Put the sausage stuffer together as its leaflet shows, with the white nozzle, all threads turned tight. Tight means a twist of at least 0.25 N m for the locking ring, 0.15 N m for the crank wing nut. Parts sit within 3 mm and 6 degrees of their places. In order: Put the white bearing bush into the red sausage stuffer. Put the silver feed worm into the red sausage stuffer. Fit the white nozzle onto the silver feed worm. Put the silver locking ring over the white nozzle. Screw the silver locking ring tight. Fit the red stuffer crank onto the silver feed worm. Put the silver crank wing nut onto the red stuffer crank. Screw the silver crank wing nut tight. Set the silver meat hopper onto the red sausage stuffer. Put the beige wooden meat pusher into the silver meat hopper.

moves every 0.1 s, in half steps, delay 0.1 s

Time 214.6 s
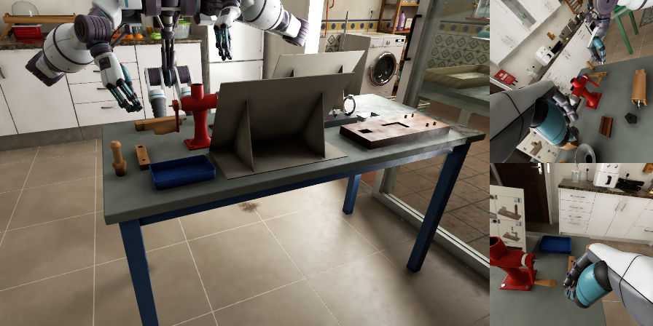C528 R409576487537590524515520403000t521546652i533566654m508566654e298564564 L478548550519597486528508596011t521460653i534429655m509427655e558535652

R516500484521508469500t502524491i497485494m498488494 L427568423496548456500t500496500i500504499m500505500e450510410
R516498484519508468500t501520493i497488495m498489495 L430564431493548458500t500496500m500505499e452508421
R517500487519508468500t502524490i495487494m498488493 L433562436494546460500t500496500m500504500e454506430
R519502487520508471500t502528489i496485494m499487493 L435560436494546460500t500496500e451504431
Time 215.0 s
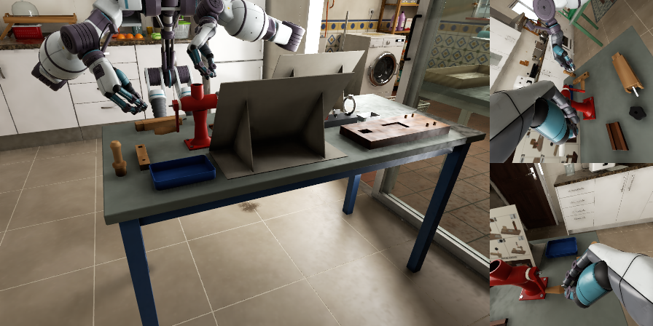C528 R413575484557574535516532406000t522545653i534565655m509566654e301569566 L463562532543586473561495579000t521455653i534435654m509433655e547537632

R518500485520508471500t502527490 L434558432494546460500t500495500e449498431
R518504485520508471500t501521493i497488495m499490495 L436562432496546461500t500497500
R520502485521508469500t501521492 L440560432496546461500t501493498i499504499m500504498
R521502486521508469500 L440560434496546461500t502482493i498509497m499509495
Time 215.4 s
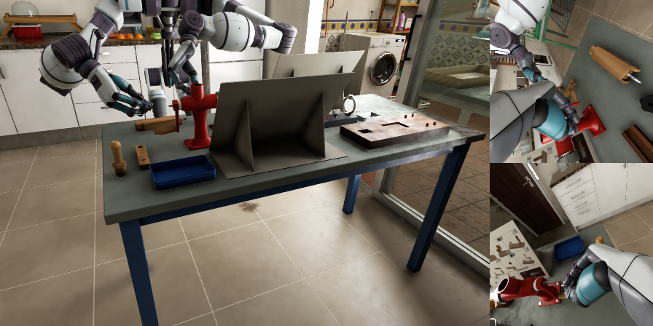C528 R418575481574554541519542411000t522546653i533566655m509566654e306576568 L450574517554570454579475556000t522451653i534436654m509435655e536537616

R525504489520508471500t502523491i497487494m498489494 L444558435496544463500t503471487i496515494m498514492
R530502493519506475500t501521492i498488495 L457554439496538467500t504470486i496515493m498514492
R535500497515506480500 L474550445496532473500e463486465
R536498506508504488500 L498538455499520485500e483490482
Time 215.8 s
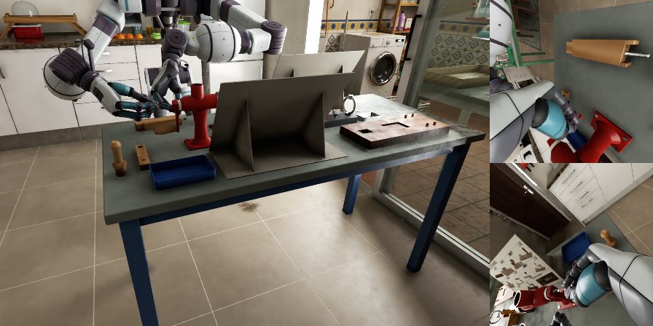C528 R424574479585530544524551417000t521546653i533566655m508566654e313582570 L438586502555553435583453531000t521445651i534437654m505441652e524536604

R530498510 L518524466499508496500t504476488m502506496e497498497
R520500511 L519514481
hold
hold
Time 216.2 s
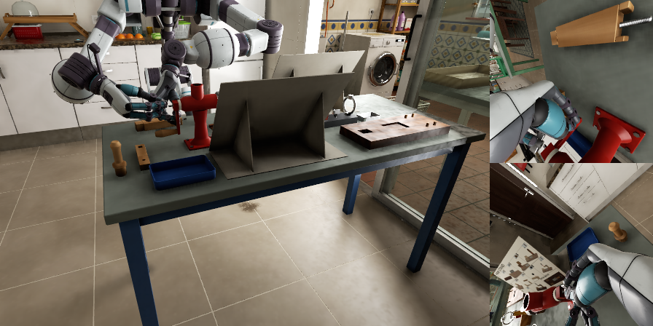C528 R430574480587524543526552419000t521546653i534566655m508566654e317585571 L439591494553549430581447525000t522442650i535436654m506444650e522535602

hold
hold
hold
hold
L501502498
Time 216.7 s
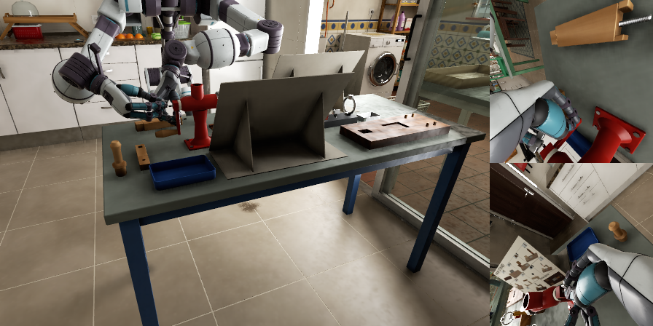C528 R430574481587524543526552419000t521546653i534566655m508566654e317585571 L439591494552549430582448524000t522442650i535436654m506444650e522535602

hold
hold
hold
R502500501498502499500 L501500498
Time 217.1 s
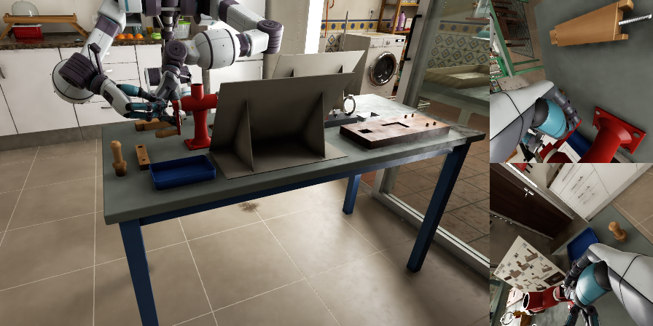C528 R430574481587524543526552419000t521546653i534566655m508566654e317585571 L439592494552549430582448524000t522442650i535436654m506444650e522535602

R504500501499504497500
R506500502 L501502498
R506500502 L501502498
R506500502 L501504498
